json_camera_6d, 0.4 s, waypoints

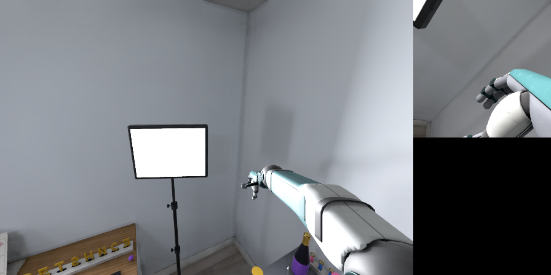R 212 243 702, 0 85 53, 9 -52 85, 57, tips 15 11 124, 24 83 125, 6 82 125. Base. Head 8 16. Camera 1043, 0 -96 -28
{"arm": {"position": [0.212, 0.243, 0.702], "rotation": [-0.996, -0.047, 0.075, 0.088, -0.524, 0.847], "gripper": 0.057, "thumb": [0.015, 0.011, 0.124], "index": [0.024, 0.083, 0.125], "middle": [0.006, 0.082, 0.125]}, "base": [0.000, 0.000, 0.000], "head": [0.139, 0.281]}

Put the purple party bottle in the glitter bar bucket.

{"arm": {"position": [0.325, 0.333, 0.758], "rotation": [-0.969, -0.080, 0.233, 0.245, -0.428, 0.870], "gripper": 0.057, "thumb": [0.015, 0.011, 0.124], "index": [0.024, 0.083, 0.125], "middle": [0.006, 0.082, 0.125]}, "base": [0.000, 0.000, 0.000], "head": [0.139, 0.281]}
